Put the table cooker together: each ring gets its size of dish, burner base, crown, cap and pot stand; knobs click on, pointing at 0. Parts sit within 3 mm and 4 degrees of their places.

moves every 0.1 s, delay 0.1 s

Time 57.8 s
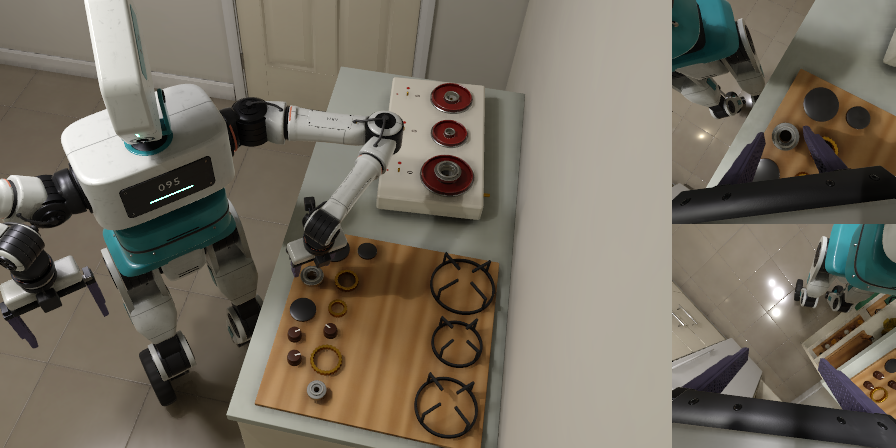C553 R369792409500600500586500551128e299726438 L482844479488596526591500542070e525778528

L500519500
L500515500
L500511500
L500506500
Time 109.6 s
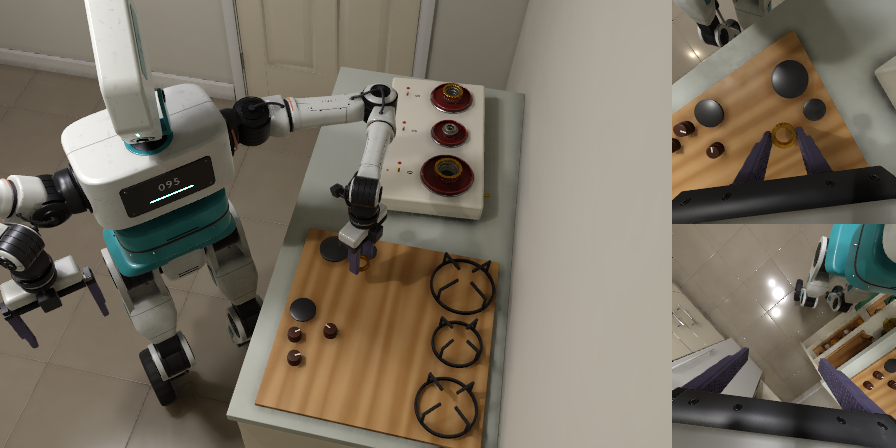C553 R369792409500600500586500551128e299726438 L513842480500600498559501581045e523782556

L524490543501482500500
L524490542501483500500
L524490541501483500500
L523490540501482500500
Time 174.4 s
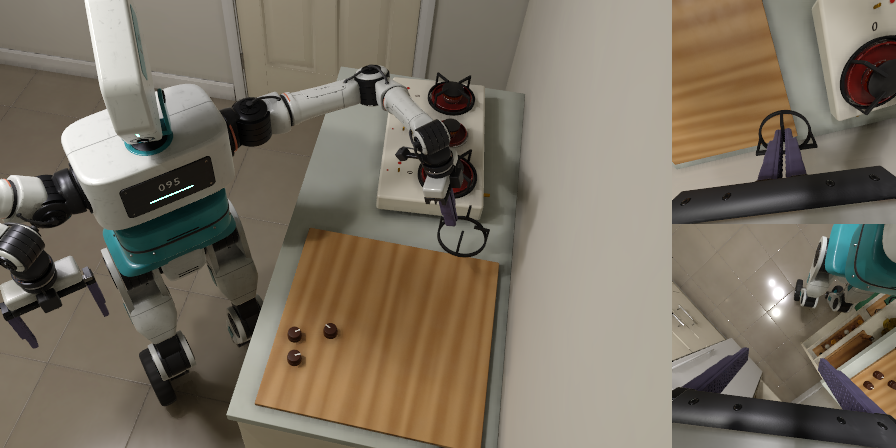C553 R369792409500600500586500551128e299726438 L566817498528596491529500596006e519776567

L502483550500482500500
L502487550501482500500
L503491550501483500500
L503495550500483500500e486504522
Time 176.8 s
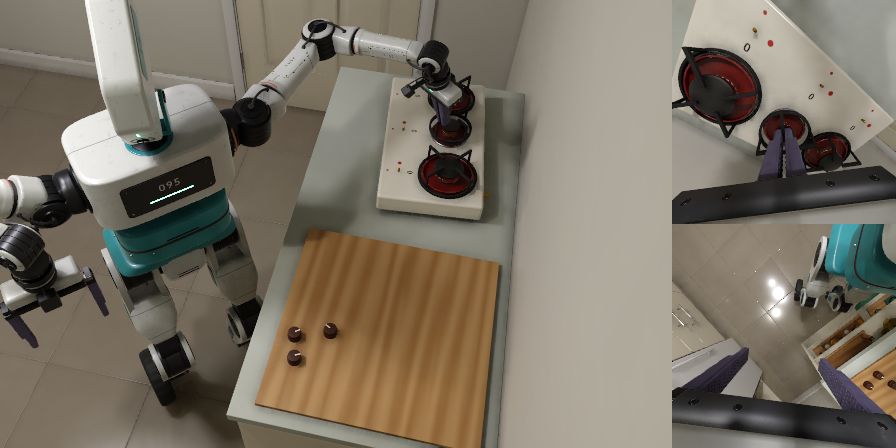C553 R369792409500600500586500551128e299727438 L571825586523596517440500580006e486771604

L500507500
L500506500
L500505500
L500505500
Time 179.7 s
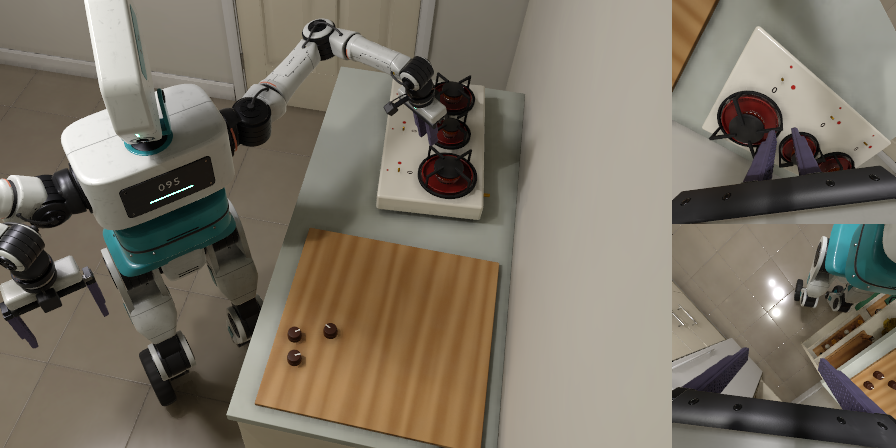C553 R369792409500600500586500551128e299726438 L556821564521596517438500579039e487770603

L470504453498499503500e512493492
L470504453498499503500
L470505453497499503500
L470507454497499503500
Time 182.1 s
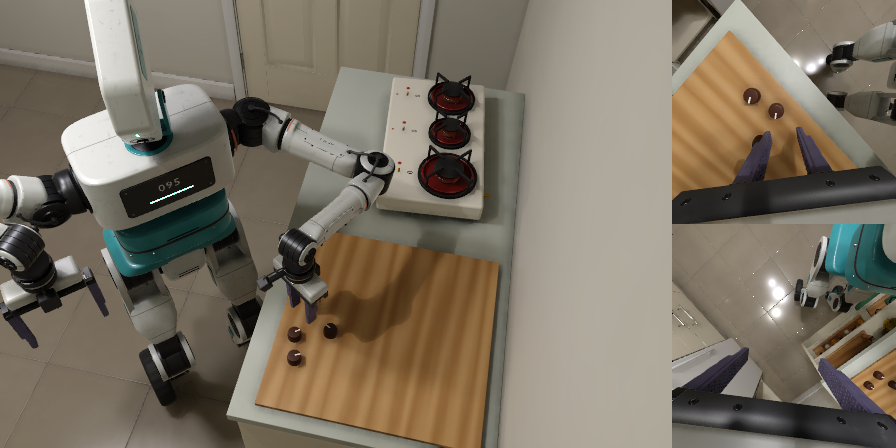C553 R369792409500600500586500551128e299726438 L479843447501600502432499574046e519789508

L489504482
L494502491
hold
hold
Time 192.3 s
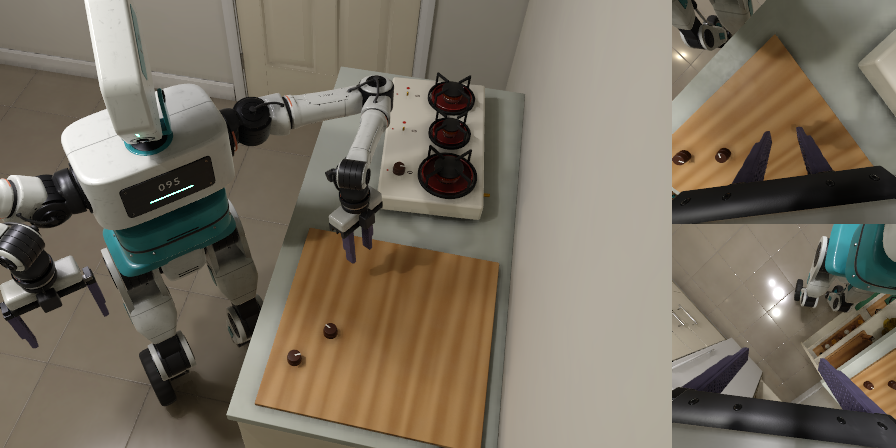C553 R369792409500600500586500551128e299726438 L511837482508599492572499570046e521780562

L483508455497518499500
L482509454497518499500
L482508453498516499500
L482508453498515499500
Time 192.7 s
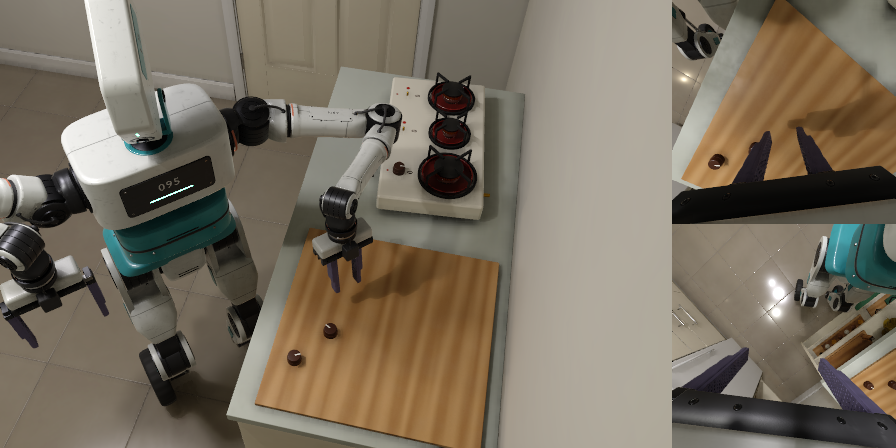C553 R369792409500600500586500551128e299726438 L503840462507599487588500548046e525785543

L484507457497513499500
L486506464498510500500
L490504473498506500500
L493503481
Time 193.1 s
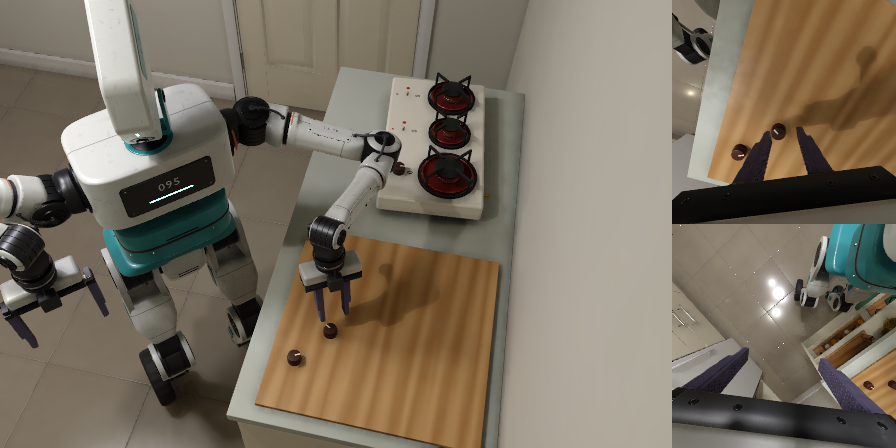C553 R369792409500600500586500551128e299726438 L496844444505599485595500532046e523789524

L497502491499501500500
hold
L500500500
hold
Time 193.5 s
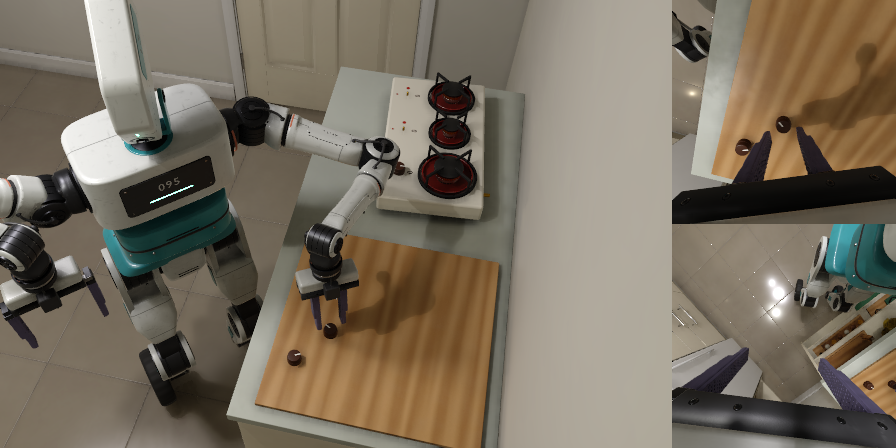C553 R369792409500600500586500551128e299726438 L495844441505599484595500530046e522790520

L500501500
L500509499
L500518499500500499500
L499521499
L499518499
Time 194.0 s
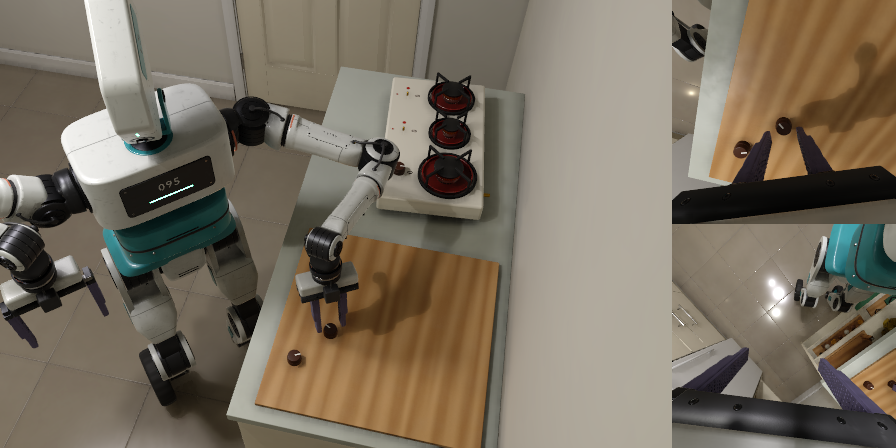C553 R369792409500600500586500551128e299726438 L495848440505598483595500530046e522791520

L500514500
L500511500
L501506500
L500503500
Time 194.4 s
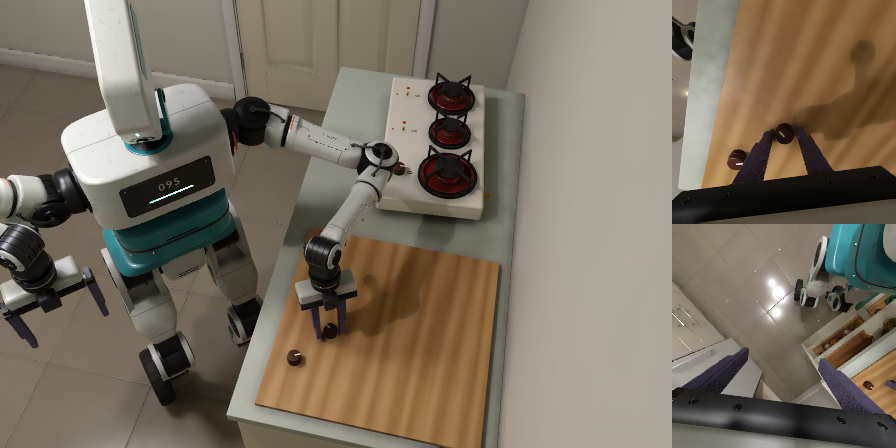C553 R369792409500600500586500551128e299726438 L495855440506598483595500530046e522794520

hold
hold
L500500500500500500476
hold
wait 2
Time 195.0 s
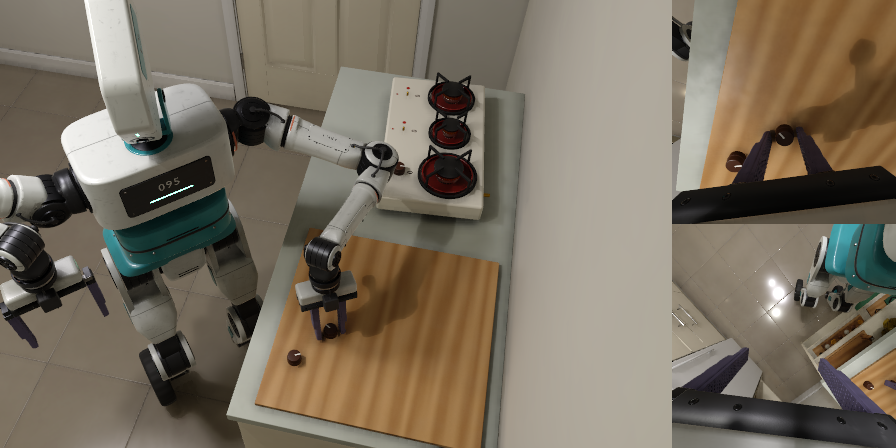C553 R369792409500600500586500551128e299726438 L495856440506598483595500530046e522794520

hold
hold
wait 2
L500490501
L502480504500499500500
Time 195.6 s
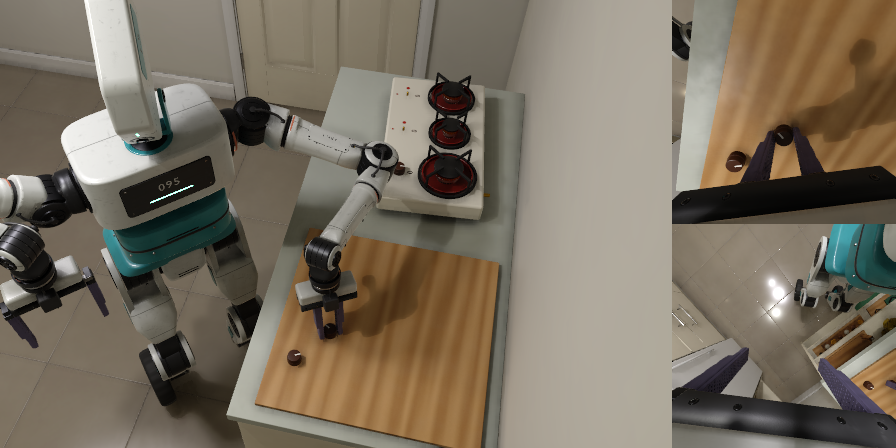C553 R369792409500600500586500551128e299726438 L495856440506598483595500530033e522794520

L507477514500496500500
L512480527500492500500
L517485539500485500500
L520489548501479500500
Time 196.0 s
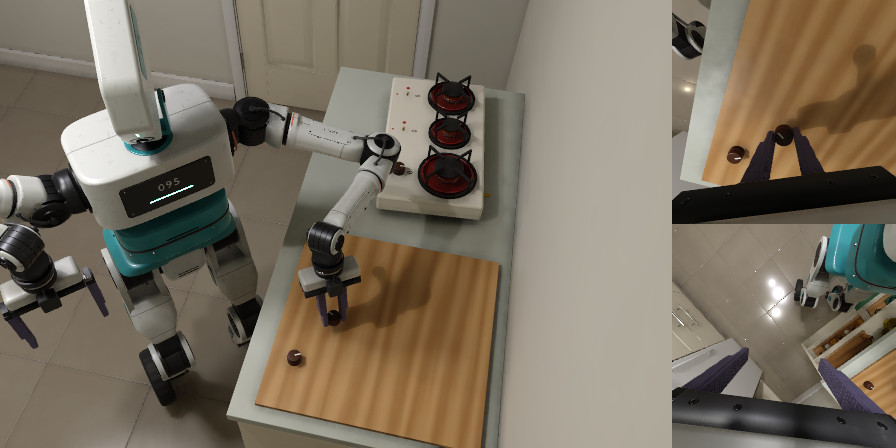C553 R369792409500600500586500551128e299726438 L498847447507598483593500536033e523790526

L521491551501475500500
L521492551501473501500
L520492552501471501500
L520492552501470500500
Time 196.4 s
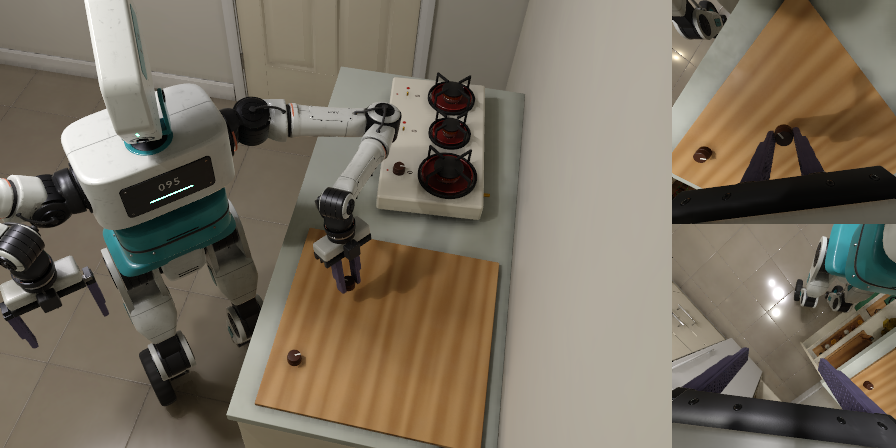C553 R369792409500600500586500551128e299726438 L507842468512598487574500567033e524785548

L519491552501469500500
L519491553501468500500
L519492553501468500500
L518492552501467500500
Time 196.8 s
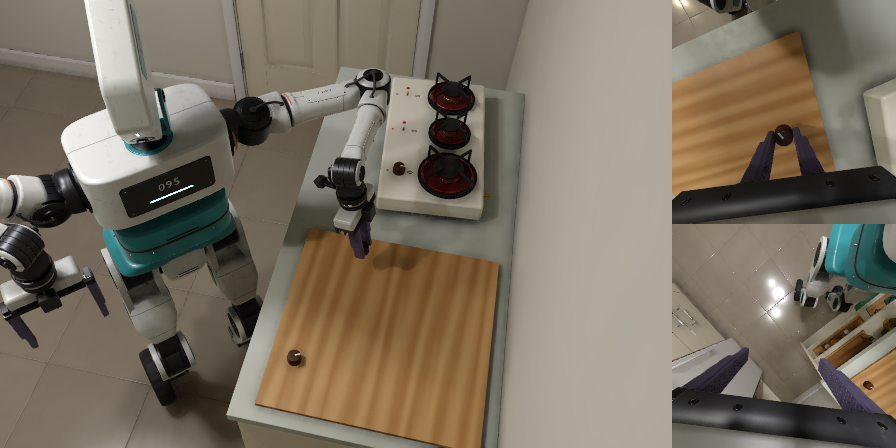C553 R369792409500600500586500551128e299726438 L516838492517598494535500594033e518778570

L517491552500467500500e473488538
L516491552500467500500e470490537
L516492551500466500500
L516492551501466500500
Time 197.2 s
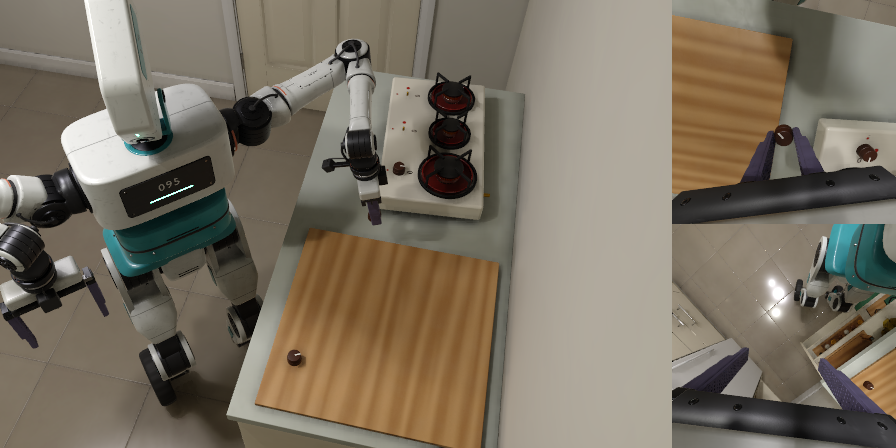C553 R369792409500600500586500551128e299726438 L523835515517598502484501599033e505772588

L515492551501467500500
L515492551501467500500
L514492551501466500500e474495518
L514493551500466500500
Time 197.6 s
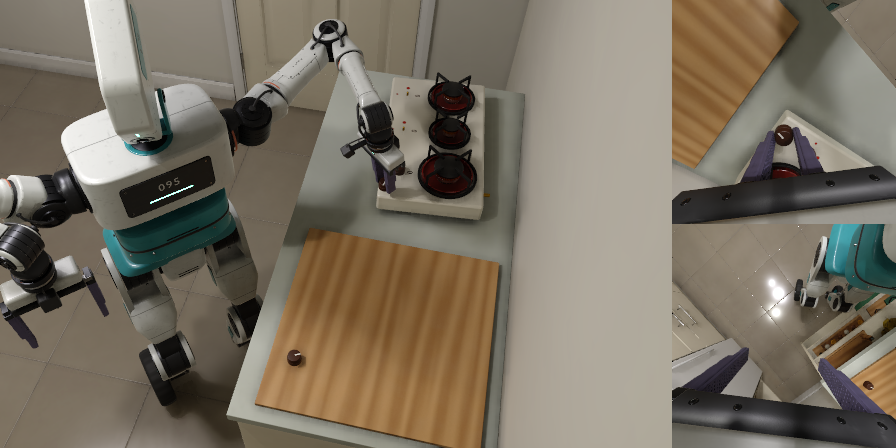C553 R369792409500600500586500551128e299726438 L529831535514598510442500582033e492767599

L513496551500467500500
L512499552501467500500
L513500553501467499500e482496508
L513500553501467499500e486498506
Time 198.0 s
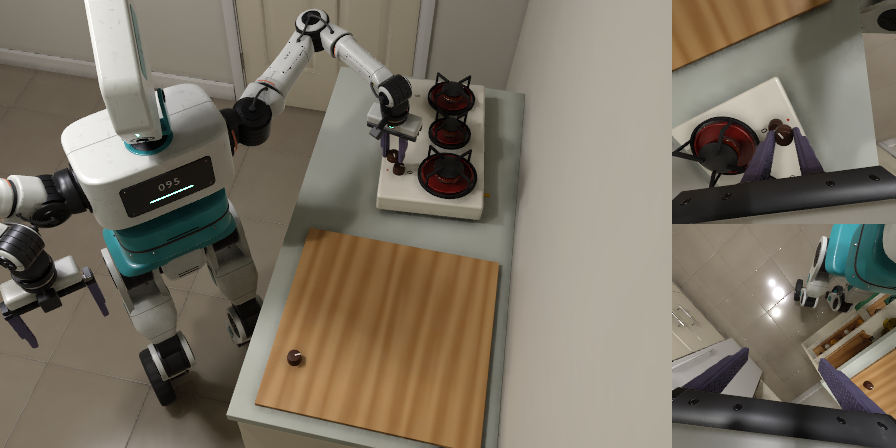C553 R369792409500600500586500551128e299726438 L536829560505599516407500536033e482764605

L512501553501468500500e490498504
L511502553501469500500e492498503
L511502553501470499500e495499502
L510502553501471499500e498500501
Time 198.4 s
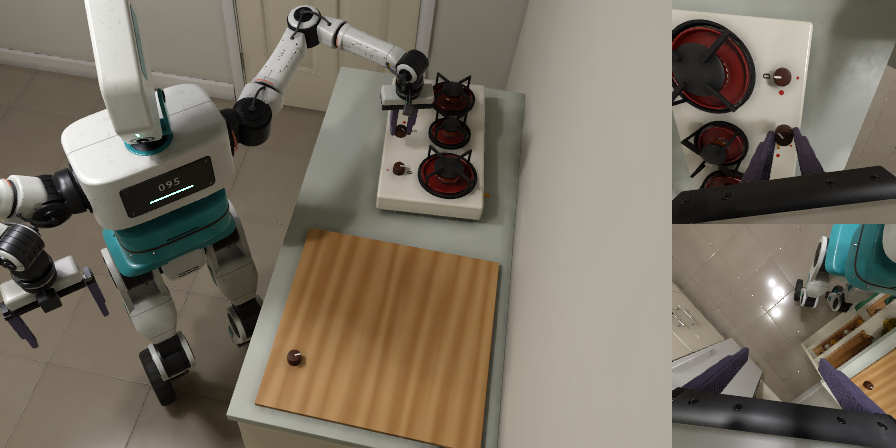C553 R369792409500600500586500551128e299726438 L541830581498599517400499492033e477764607

L510502553501472499500e503500499
L510502553501473499500e508500497
L509502553501475500500e511504496
L509503551501477499500
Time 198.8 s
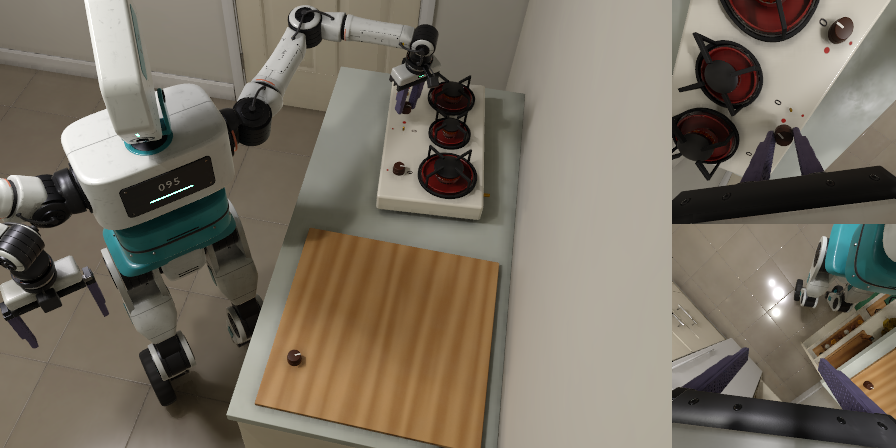C553 R369792409500600500586500551128e299726438 L546831608490599514417499445033e478764607

L508504546501480499500
L507506538501485500500
L505510526502493500500
L504512515
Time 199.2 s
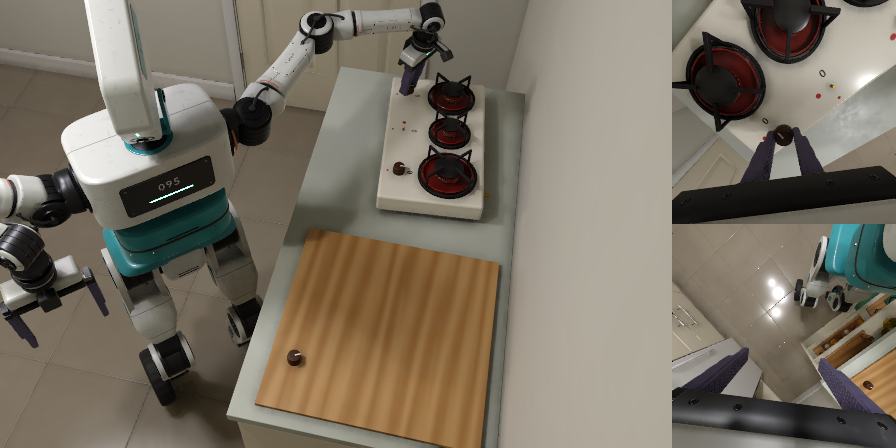C553 R369792409500600500586500551128e299726438 L548833628486599509438498422033e485766604

L503508506501501499500
L501503501
hold
hold
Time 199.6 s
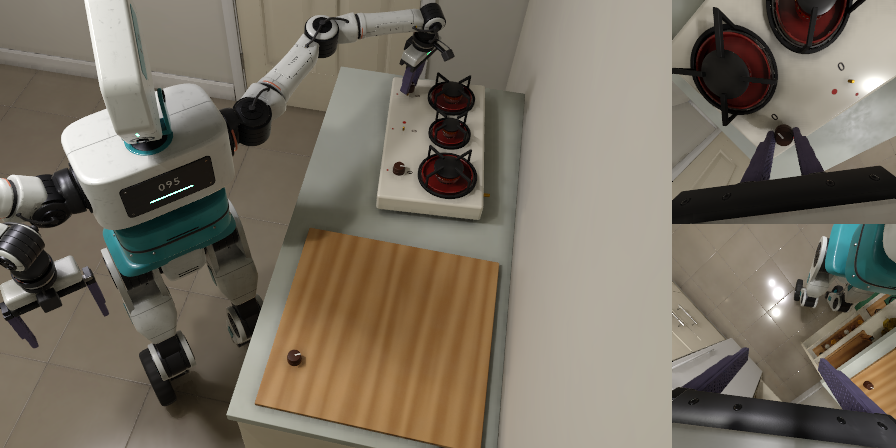C553 R369792409500600500586500551128e299726438 L549836632486598511439500421033e487768603

hold
hold
L500504499
L499507499
L499507500
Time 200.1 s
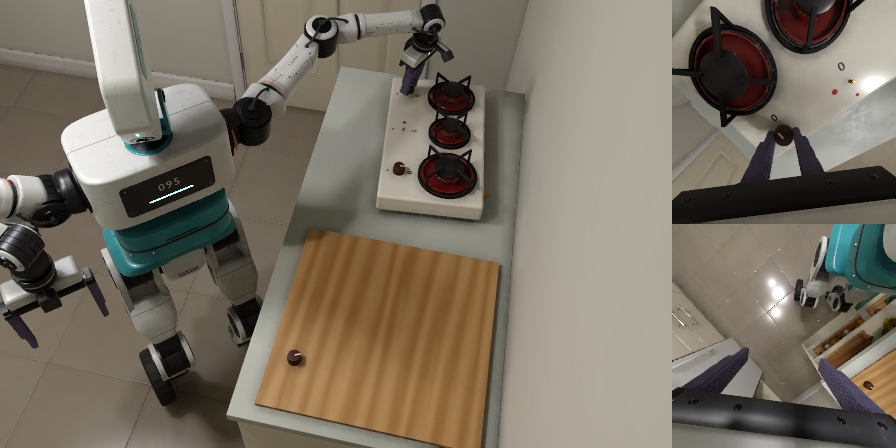C553 R369792409500600500586500551128e299726438 L549837632486598511439500421033e486768603

L499506500
L500506500
L501506500
L501506500
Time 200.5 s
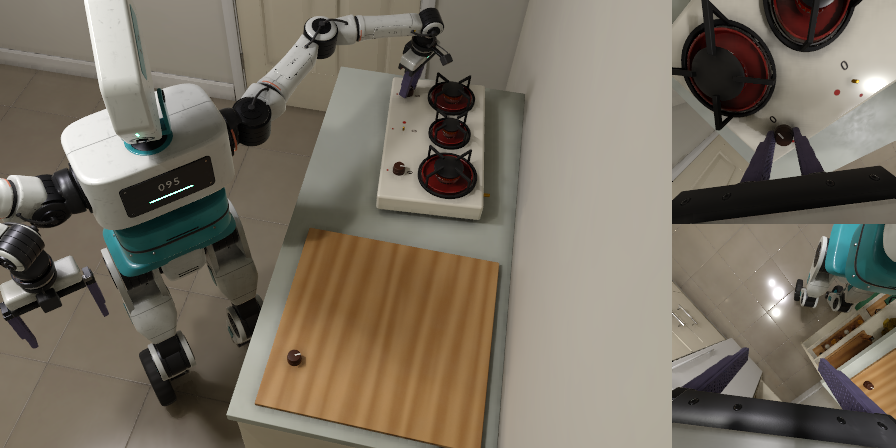C553 R369792409500600500586500551128e299726438 L549840632486598511439500421033e486769604

L500505499
L500504499
hold
L501503499
hold
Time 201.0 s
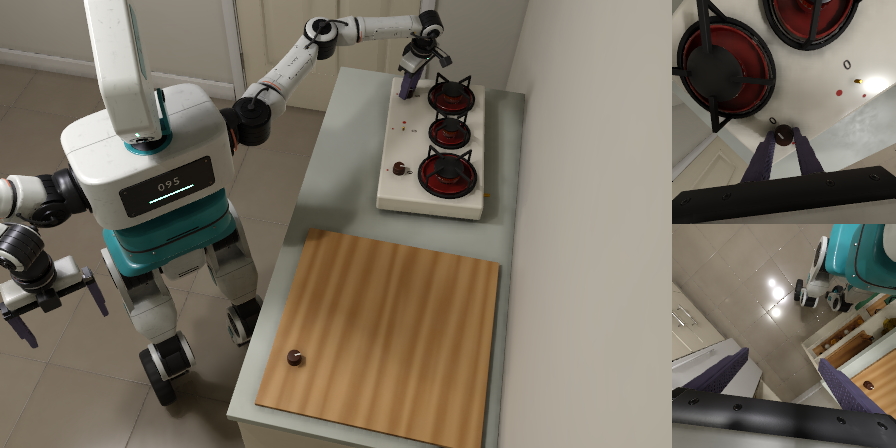C553 R368792409500600500586500551128e299726438 L549841632486598511439500421033e486770604

hold
L501500499
L501498499
hold
hold
L500499500
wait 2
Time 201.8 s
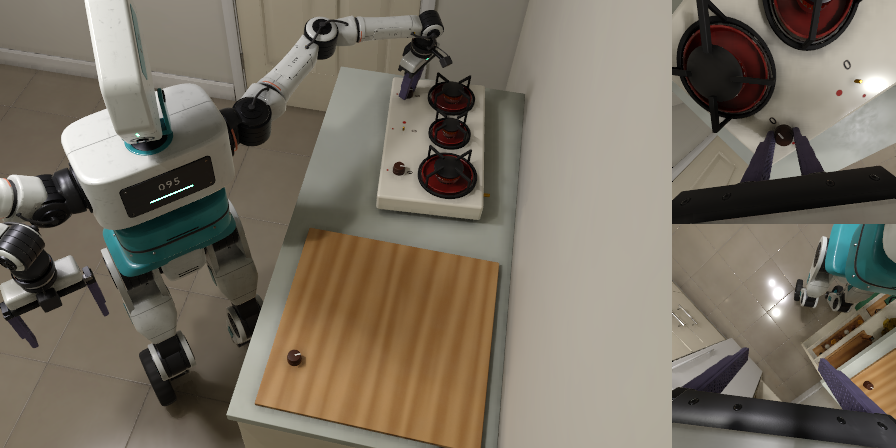C553 R369792409500600500586500551128e299726438 L549841632486598511439500421033e486770604

hold
L500500500
hold
hold
hold
L500500500500500500514
L500500500500500500513
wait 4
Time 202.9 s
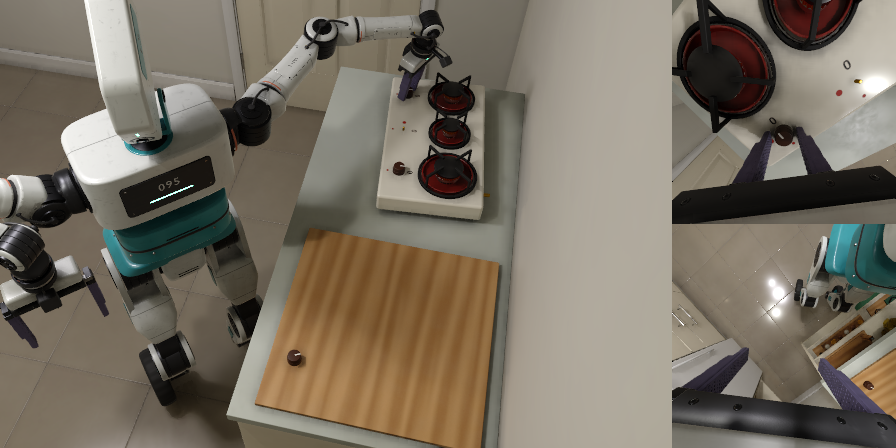C553 R369792409500600500586500551128e299726438 L549841632486598511439500421046e486770604

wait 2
L500490499
L500480496
L498475487500501500500
L495476476500503500500
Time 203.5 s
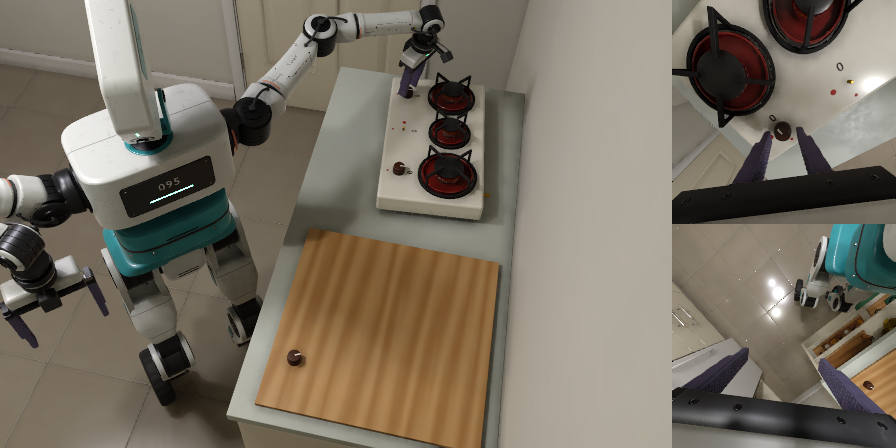C553 R369792409500600500586500551128e299726438 L549837632486598511439500421046e486767604

L491484464499505499500
L489494453498507499500e479496509
L488500448498509499500e482501508
L488501447498510499500
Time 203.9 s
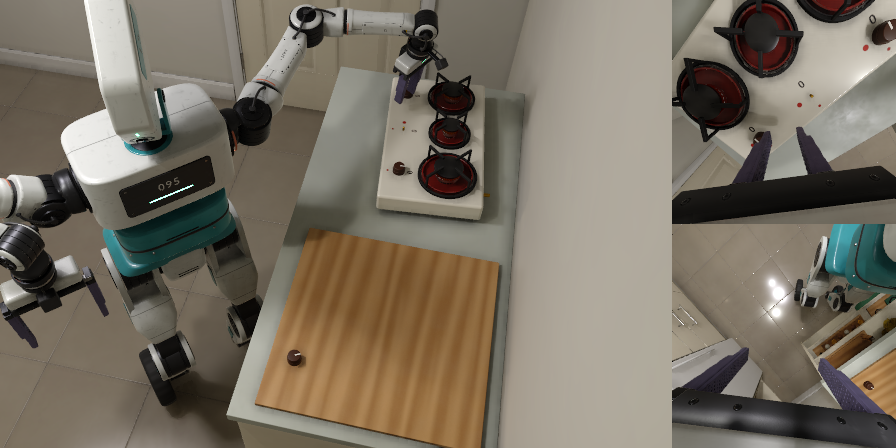C553 R368792409500600500586500551128e299726438 L545830614489599511432501427046e478763607

L487501447497511499500
L487501447497511499500
L486501447497511500500
L486501447497512500500e502504500
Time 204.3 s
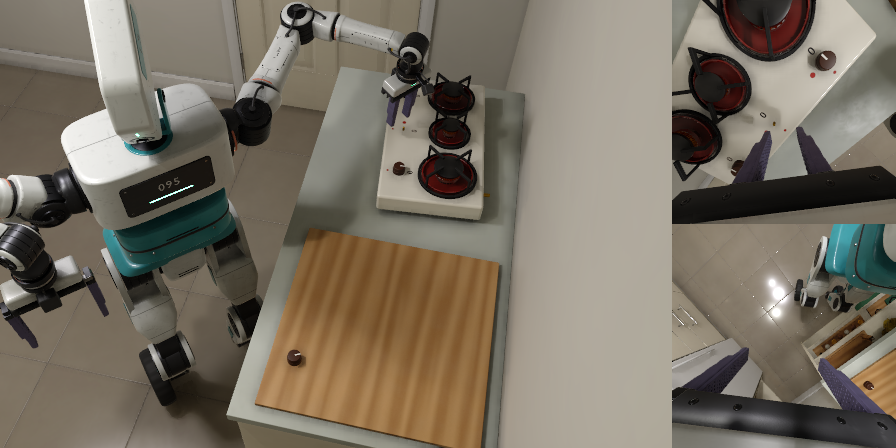C553 R369792409500600500586500551128e299726438 L539830591493599511420501439046e473762609

L486501447496512499500e505505499
L486501447496512499500e508505498
L486501447497513499500e513505496
L485501447497513499500e515504495
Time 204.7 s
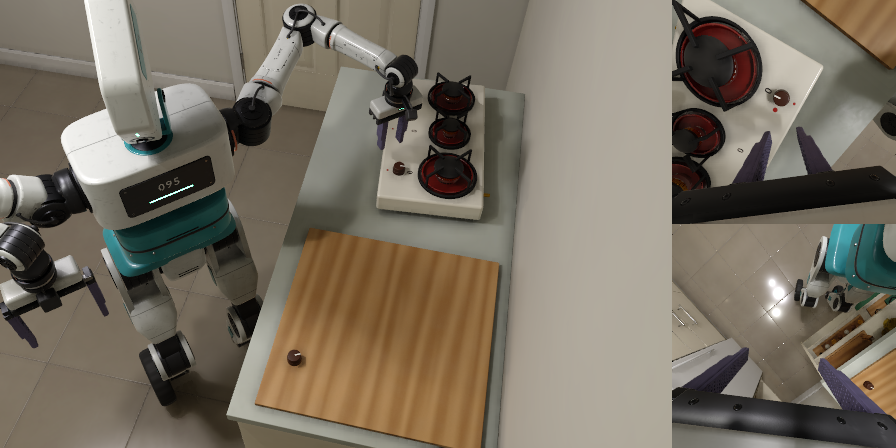C553 R369792409500600500586500551128e299726438 L532830568497600508411501455046e474763608

L484501448496513500500e518505493
L484502448496514500500e522506491
L484504448496514500500e526508488
L483505449496514500500
